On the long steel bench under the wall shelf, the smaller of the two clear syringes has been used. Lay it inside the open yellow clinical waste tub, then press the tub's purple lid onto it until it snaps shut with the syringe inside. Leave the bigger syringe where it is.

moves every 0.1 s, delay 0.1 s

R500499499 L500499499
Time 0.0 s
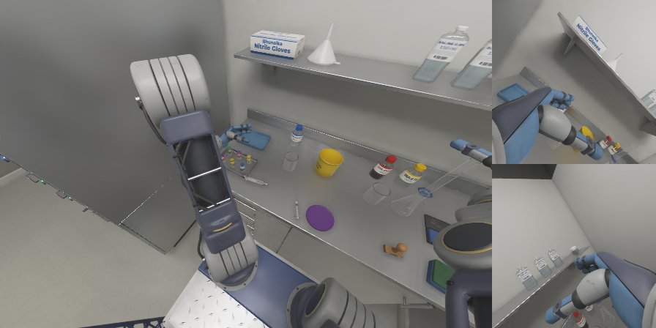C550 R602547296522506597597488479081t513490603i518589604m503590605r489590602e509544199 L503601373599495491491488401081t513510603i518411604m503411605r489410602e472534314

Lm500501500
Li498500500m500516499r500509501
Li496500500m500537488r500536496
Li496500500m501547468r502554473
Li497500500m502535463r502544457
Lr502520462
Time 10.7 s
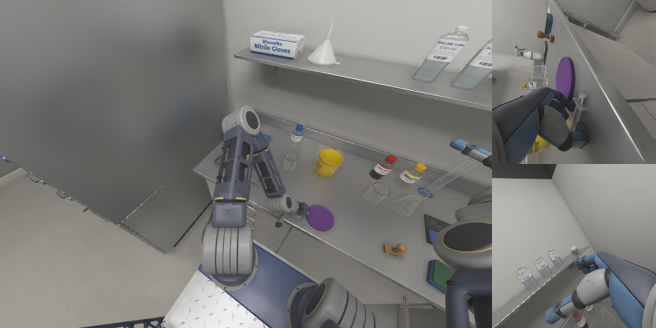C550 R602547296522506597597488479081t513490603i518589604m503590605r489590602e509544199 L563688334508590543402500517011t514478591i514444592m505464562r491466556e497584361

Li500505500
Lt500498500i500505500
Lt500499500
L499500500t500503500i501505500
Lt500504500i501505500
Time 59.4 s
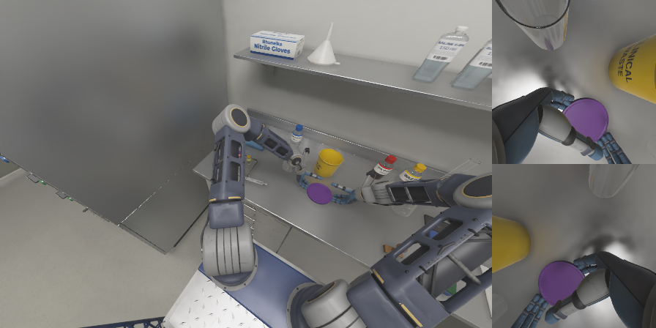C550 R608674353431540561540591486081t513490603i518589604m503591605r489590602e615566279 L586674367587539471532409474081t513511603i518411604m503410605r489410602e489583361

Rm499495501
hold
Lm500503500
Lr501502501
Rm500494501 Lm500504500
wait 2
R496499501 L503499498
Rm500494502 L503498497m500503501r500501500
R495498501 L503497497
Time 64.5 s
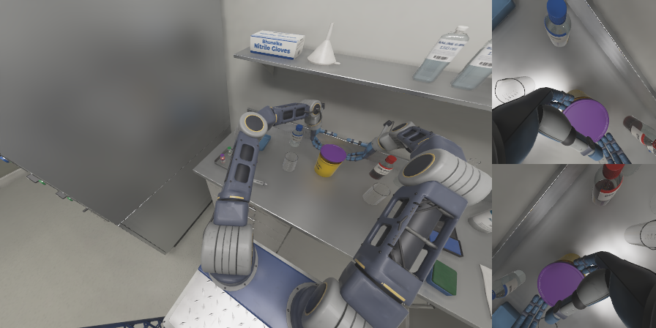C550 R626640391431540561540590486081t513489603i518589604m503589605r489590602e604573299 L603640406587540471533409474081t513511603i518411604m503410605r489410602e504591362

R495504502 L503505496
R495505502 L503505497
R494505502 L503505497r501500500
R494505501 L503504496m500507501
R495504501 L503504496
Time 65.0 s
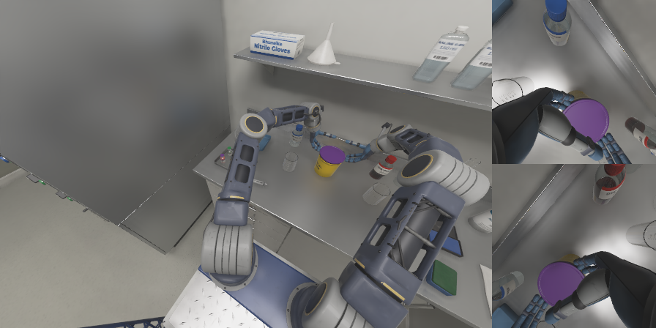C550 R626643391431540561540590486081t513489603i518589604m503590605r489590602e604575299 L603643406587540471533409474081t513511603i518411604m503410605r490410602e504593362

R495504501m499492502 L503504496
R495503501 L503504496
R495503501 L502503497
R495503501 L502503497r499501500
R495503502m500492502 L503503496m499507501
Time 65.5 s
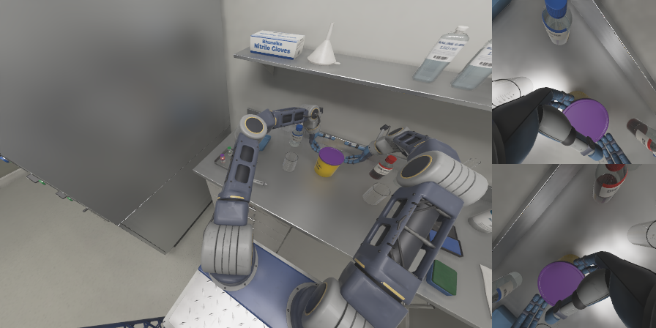C550 R625645391431540561540590486081t513489603i518589604m503590605r489590602e605575299 L603645406587540471533409474081t513511603i518411604m504410605r490410602e504594363

R496502502 L503503496
R495503502 L503503496m499506502
R494504502 L503503496
R494504502 L504504496m498504502
R494504502m500496501 L504504496
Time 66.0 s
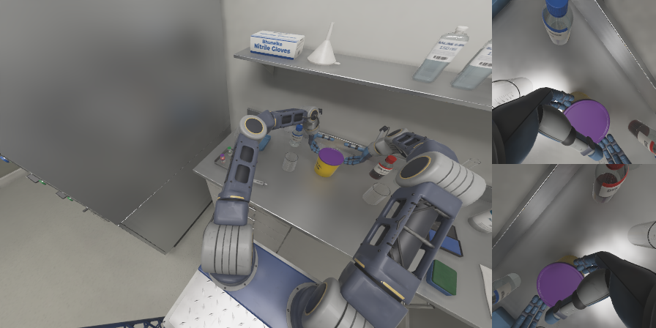C550 R626647391431540561541590486081t513489603i518589604m503586606r489590602e605576300 L603647406587540471533409473081t513511603i518411604m504413605r489410602e504595363

Rm500497501 L504502496m498503501
Rm500498501 Lm499502501
Rm500499500 Lm499501501
Rm500499500 Lm499500501
R496500501m500500501 L502500496
R499500499m500500501 L499500497m499500500
R501499497m500501501 L496499499m500499500
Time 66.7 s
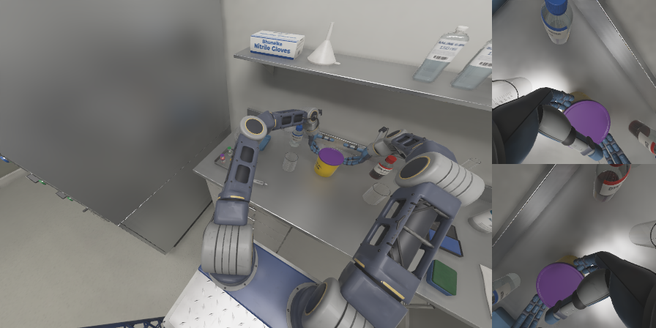C550 R626648391431540561540591486081t513489603i518589604m504587606r489590602e605577300 L603648406587540471532409474081t513511603i518411604m503413606r489410602e504595363

R503498495 L494497501
R505495495m500502500 L493494502m500498500
R505490496501500501500m500502499 L494490502500500499500
R502486497501500502500 L497486501499500498500m501499499
R499485499502500503500 L499485499498500497500
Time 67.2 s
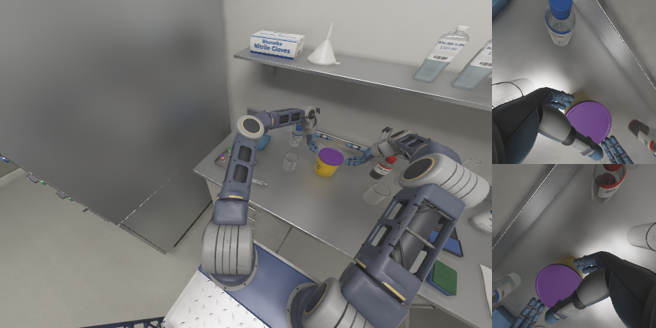C550 R628645390430538561538591487081t513489603i518589604m504589606r489590602e607576298 L601645407588538470531408474081t513511603i518411604m503411606r489410602e501594363

R497487501502500504500 L502487497498500496500
R493491503502500504500 L506492495498500496500
R490495505502500503500 L509496493498500497500
R490499505502500502500 L509499493
R492500503 L506500495499501499500
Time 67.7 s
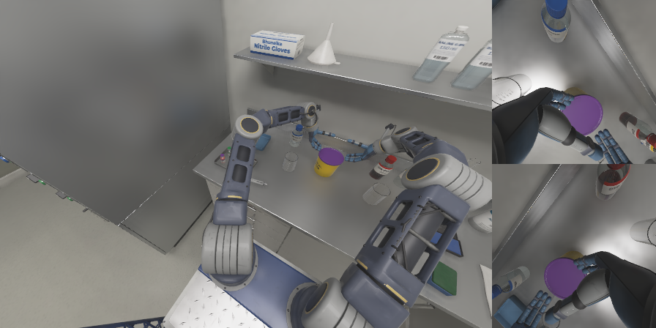C550 R625640392428531562533594490081t513489603i518589604m504590605r489590602e607576298 L604640405590532469526406478081t513511603i518411604m504411605r489410602e502595363

L503500497
R498499500 L501499498500500499500
hold
hold
R500500498 L499500499
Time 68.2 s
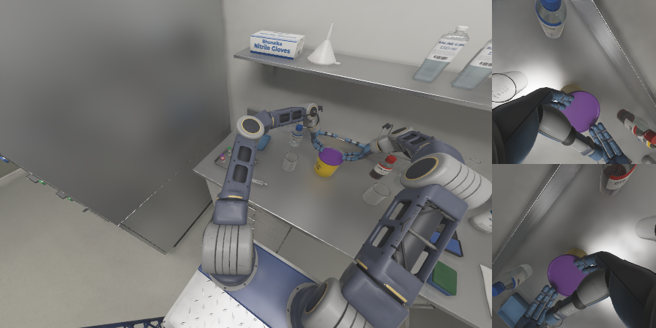C550 R623641393428531562532594491081t513489603i518589604m504590605r489590602e606576298 L605641404590530469524405478081t513511603i518411604m504411605r489410602e502595363

R500502498 L499502499
R499504499 L499504499
R499504499 L500504499
R499504499 L500504499
R500504499 L499503499
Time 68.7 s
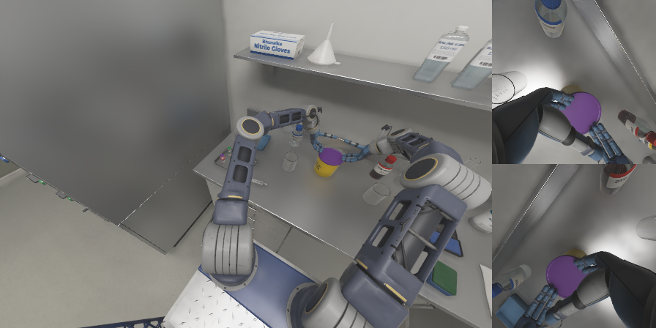C550 R623643392428531562532594491081t513489603i518589604m504590605r489590602e607576298 L605643404590530469524405478081t513511603i518411604m504411605r489410602e502596363

R500504499 L499503499
R499504499 L499504499r500499500
R499505499 L500505499m500498500r500498500
R498506499r500504499 L500506498m499497500r500496499
R498507500m500504499 L500508498m499495500
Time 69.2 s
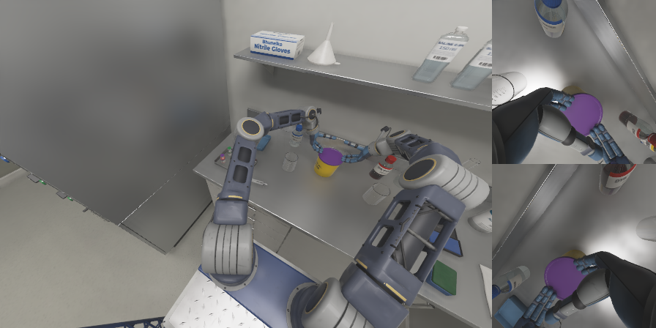C550 R624644393428531562532594490081t513489603i518588605m504586606r490586603e607577299 L605644404590531469525406478081t513511603i518412605m504414606r489414603e502597364

R499499500m500506499r500507498 L500499499m499494499r500493498
R498498500r500508498 Li500497499m499492499r500491498
Ri500502499m499507498r500508498 Lm499492498r500491498
Rm500506499r500507498 Lm500493498r501492498
Rm500506499r500507497 Lm500493498
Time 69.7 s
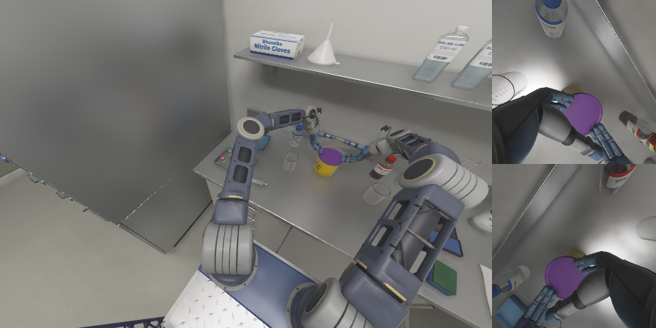C550 R624643393428531562532594490081t513489603i518589604m503589605r489589603e607577299 L605643404590531469525406478081t513511603i518410604m503411605r489411603e503597364

Rr500507497
R499498496 L498498498r501492497
R501490492r500507498 L493490497m499493498
R501481483502500499500 L485480493502500499500r500493497
R499472471504500498500i500499500m500499500r500500501 L474472486504500497500m500501500r499499499
R497471460506500496500m500497500r500496502 L466471479506500496500m501504501r499504501
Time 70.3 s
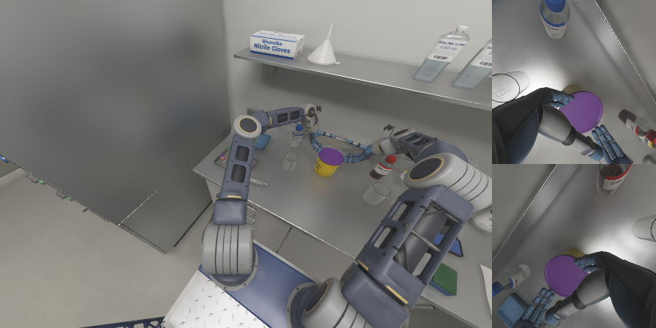C550 R624640389428530563532594491081t513489603i518590604m504594605r490596600e607572295 L602639403590530469524406477081t513511603i518410604m503405604r490404600e498594363

R494475454508500495500m500496501r500495502 L461476474508500495500m501505501r500505502
R492480452509500494500r500496501 L461480471509500495500m500503501r500504502
R492482451509499494500 L460481470509500494500
R492483454509499495500 L463483472509501495500
R493485460508500496500 L468485476508501496500
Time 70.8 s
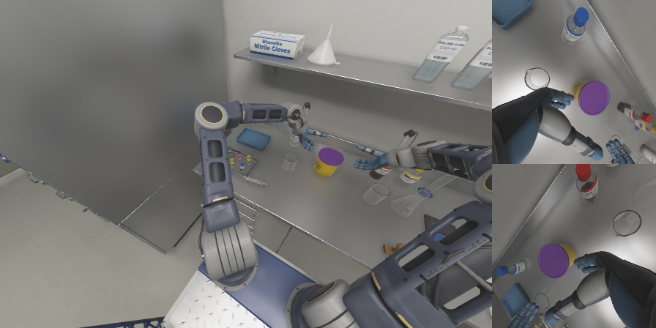C550 R621626364431527567542591506081t513489603i518589604m504590605r490590602e603547267 L580626389593526474515409462081t513511603i518410604m503410605r490409602e465576354

R495488469506500497500 L476488481506500496500
R496491478504499498500 L482491486504500497500
R497494486502499499500 L489495491e489493491
R499497493501500499500 L495497495501501499500
hold
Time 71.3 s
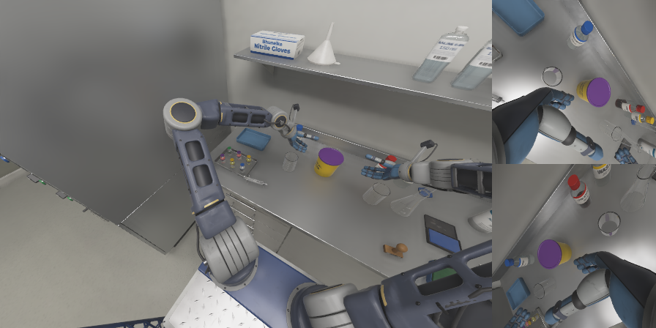C550 R619622352432525569546588514081t513489603i518589604m504590606r490590602e601542257 L571622381594524476510411455081t513511603i518410604m503410605r490410602e455571347

L499499499500500500500
hold
hold
hold
hold
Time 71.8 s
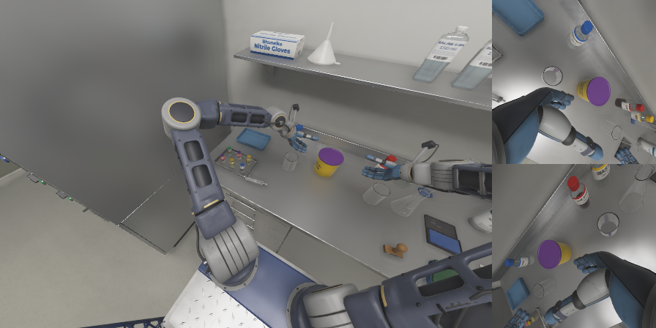C550 R619622351432525569546587514081t513489603i518589604m504590606r490590602e601542257 L570622381594523476510412454081t513511603i518410604m503410605r490410602e455571347

hold
hold
hold
hold
hold
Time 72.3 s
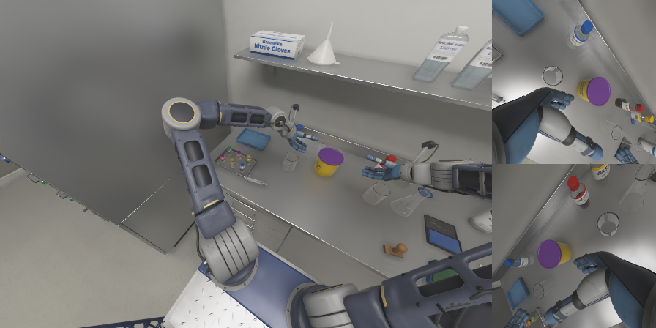C550 R619622351432525569546587514081t513489603i518589604m504590606r490590602e601542257 L570622381594523476510412455081t513511603i518410604m503410605r490410602e455571347

hold
hold
hold
hold
hold
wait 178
done
